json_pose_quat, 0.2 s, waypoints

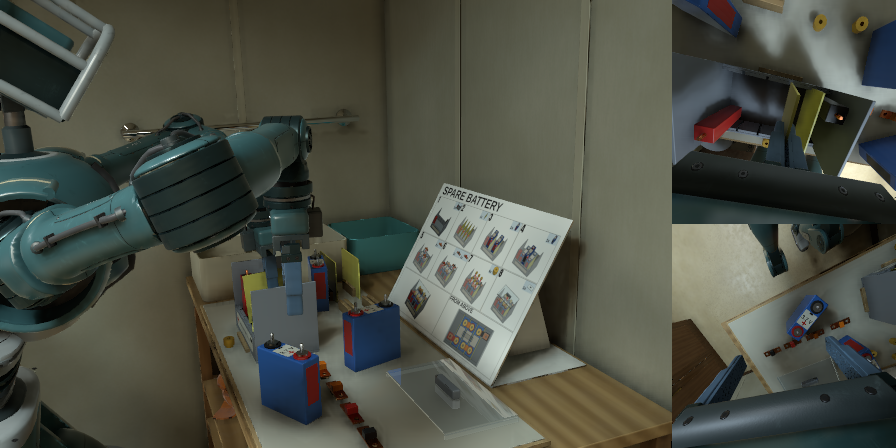R 366 -209 1002, -1 0 -100, 22 98 0, 110. L 409 103 907, 6 -1 -100, -1 -100 0, 2. Base. Camera 158 -999 1289, 32 92 -23, 94 -34 -5
{"right": {"position": [0.366, -0.209, 1.002], "rotation": [0.005, -0.111, -0.994, -0.001], "gripper": 0.110}, "left": {"position": [0.409, 0.103, 0.907], "rotation": [0.003, 1.000, -0.004, 0.028], "gripper": 0.002}, "base": [0.000, 0.000, 0.000]}

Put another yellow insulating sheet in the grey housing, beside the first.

{"right": {"rotation": [0.006, -0.105, -0.994, 0.000]}, "left": {"position": [0.406, 0.105, 0.903], "rotation": [0.001, 1.000, -0.006, 0.026], "gripper": 0.000}}
